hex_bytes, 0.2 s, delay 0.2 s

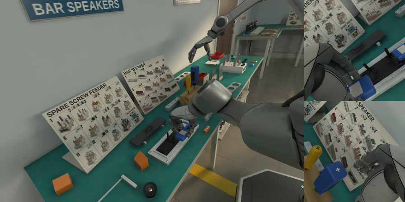R 284 310 1037, 0 100 0, -99 0 16, 104, tips 9 -10 133, 25 112 135, 7 113 135, -11 113 131. L 78 432 497, -1 100 1, 76 2 -65, 30, tips 15 -27 134, 25 -73 135, 7 -73 135, -11 -47 60. Base. Camera 565, -5 49 87, 99 11 0

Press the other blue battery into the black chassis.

8008008008008008000008008008008008008008008008008008008007CF7478467F98047E3DB3800800800800800800800800800800800800800800800
